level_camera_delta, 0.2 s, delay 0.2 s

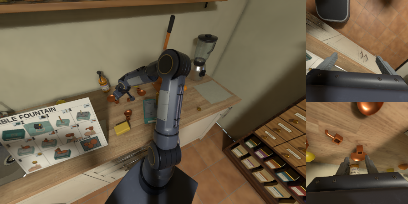R -244 545 545, -44 84 32, -58 1 -81, 44. L -574 425 -154, 0 100 0, -59 0 -81, 110. Base. Head -54 48. Camera 638, 0 74 67, 100 0 0

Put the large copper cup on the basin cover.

R473531509508508511500 L500500500 B500500500
